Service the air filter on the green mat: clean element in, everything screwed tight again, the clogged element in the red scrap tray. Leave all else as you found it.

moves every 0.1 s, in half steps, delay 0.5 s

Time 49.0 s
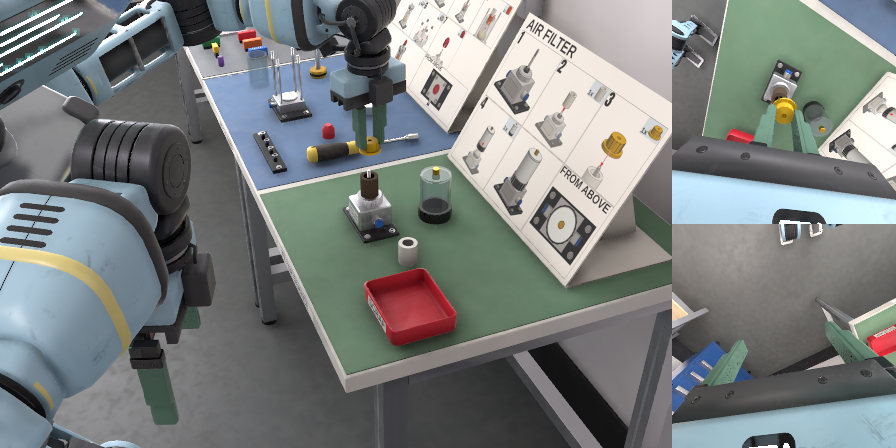C535 R459633381500600500502500600110e435596311 L510658530500600500586500551023e439609561

L520582565500524500500
L513578548500520500500e511526494
L508570529502514499500
L506552511501508497500
L503536501499504498500
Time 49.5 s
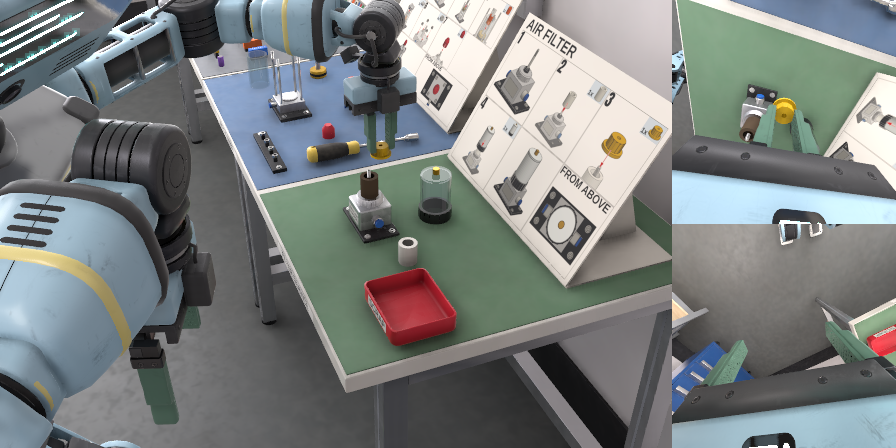C535 R459632381500600500502500600110e435596311 L515672546500600500594500533023e439615562

L500524500500502500500
L500516500
L500510500
hold
hold
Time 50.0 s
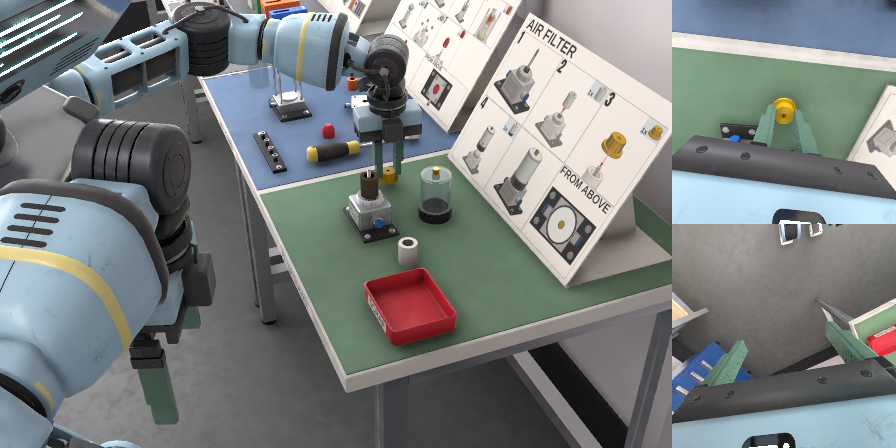C535 R459633381500600500502500600110e435596311 L518690555500600500598500519023e441622560

L500502500500502500525
L500500500500504500500
L500492500
L497476499500502500500
L499456496500504500500
L497440492500504500500
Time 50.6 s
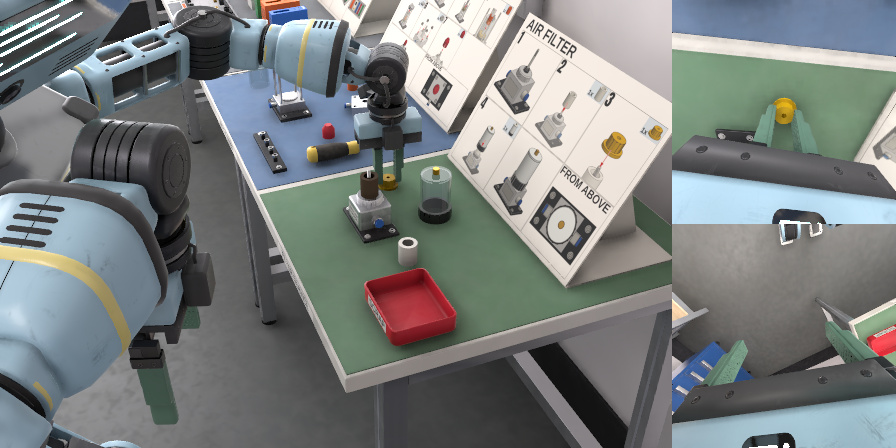C535 R459632381500600500502500600110e435596311 L518693555500600500598500519023e442624560

L494420479500506500500
L487410460500508500500
L482412439500510500503
L476424422500510500500e494464500
L474438418500510500500e495464498
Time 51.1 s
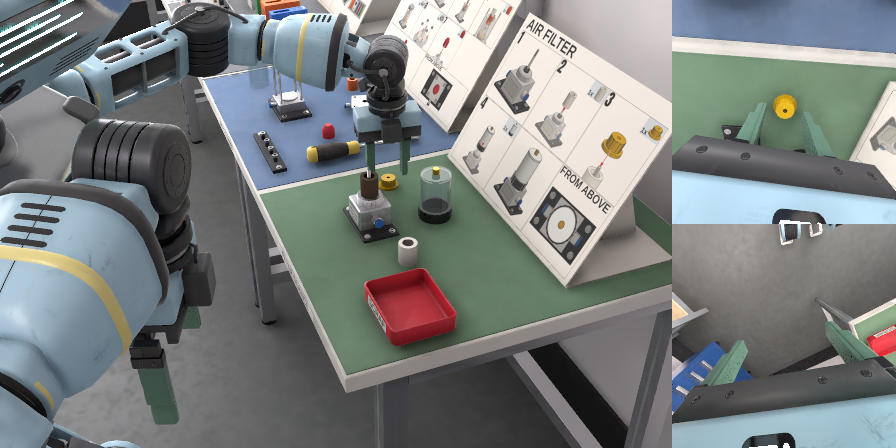C535 R459633381500600500502500600110e435596311 L518688555500600500599500516048e441622561

L476456423501510502500e504474492
L480486439499510503500e508492493
L487516454498508501500
L492550473498508501500
L497568486500508500500
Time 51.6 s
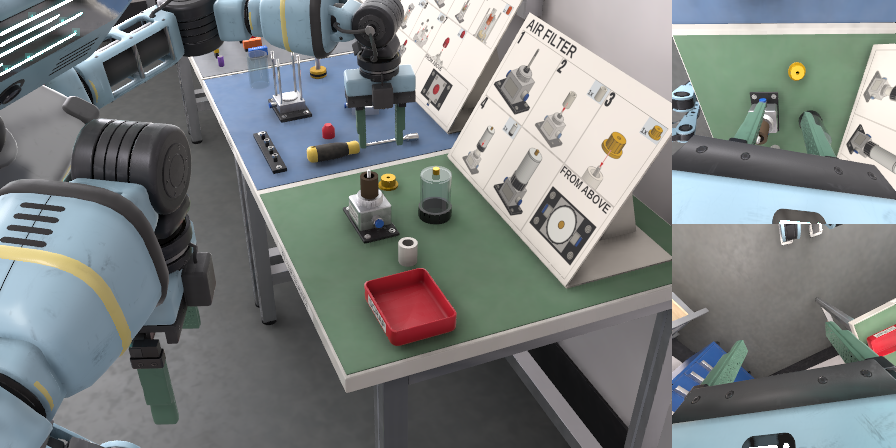C535 R459632381500600500502500600110e435595311 L514666542500600500600500508051e438613562

L499566496500506500500
L499552498500504500500
L500534500
L500520500500500500473
L500510500
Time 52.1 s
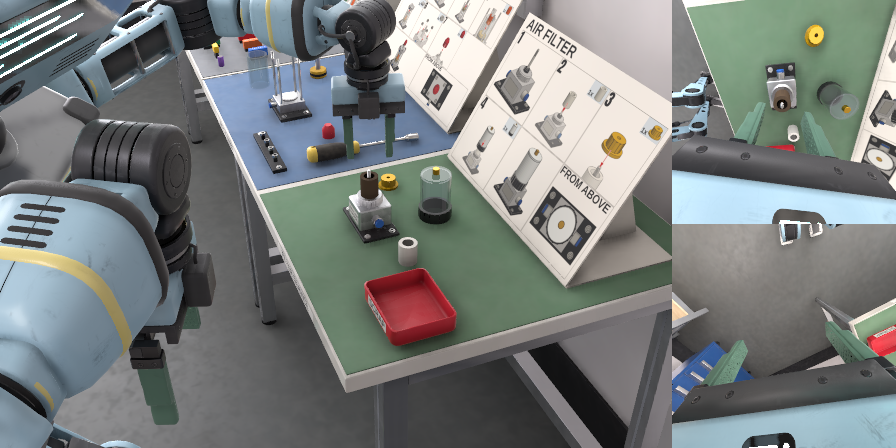C535 R459633381500600500502500600110e435596311 L509665527500600500600500499051e439612561

L500504500500496500500
hold
hold
L500488500500502500494
L500472500
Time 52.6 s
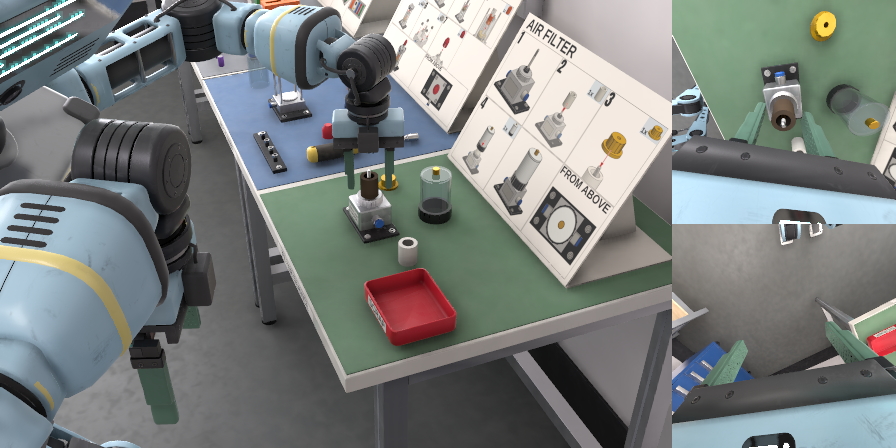C535 R459632381500600500502500600110e435596311 L509677527500600500600500496044e440617561

L500452500500504500500
L500438500500506500500
L502436493500508500500
L503446484500508500500e509472488
L509474465501510502500
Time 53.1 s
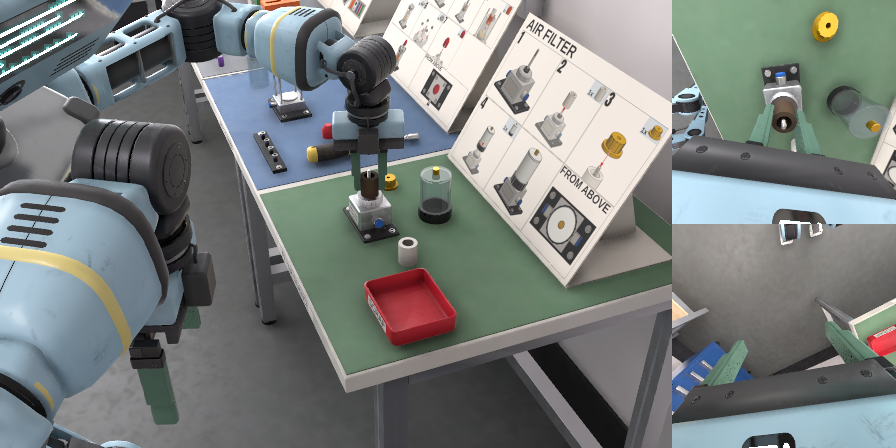C535 R459633381500600500502500600110e435596311 L509677527500600500600500497028e440616561

L514500444500510500500
L519522418500512500500
L523532400500514500500
L524538391500514500500
L525540389499514498500
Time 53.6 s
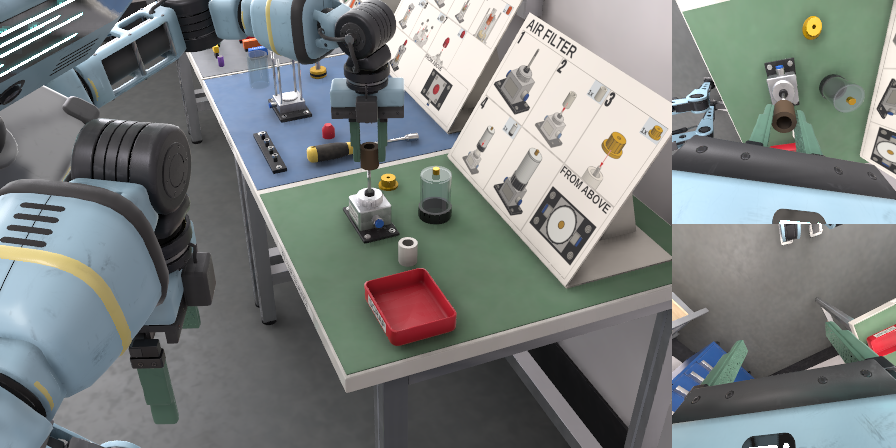C535 R459632382500600500502500600110e435595311 L509663525500600500600500492028e440611560

L527538388499514498500e555510424
L526538390500514500500e551508418
L524534397500512500500
L520530410499512498500
L516522432499510498500
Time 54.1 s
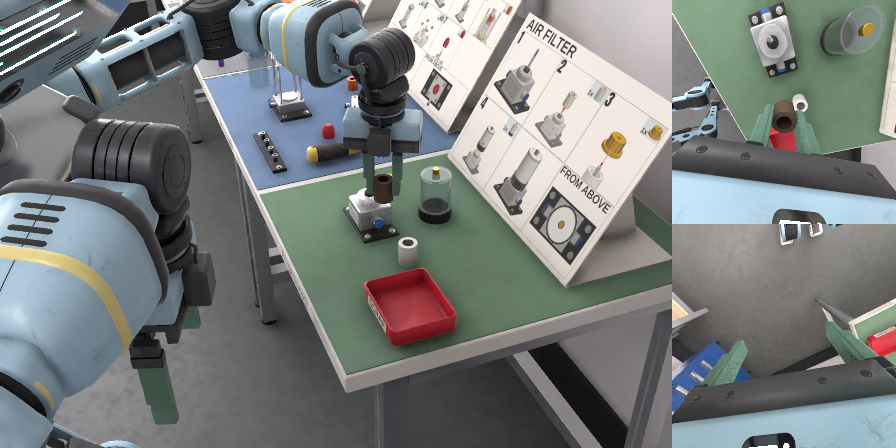C535 R459633381500600500502500600110e435595311 L513667505499600500598501481028e452612548

L511516455
L506508476499502498500
hold
hold
hold
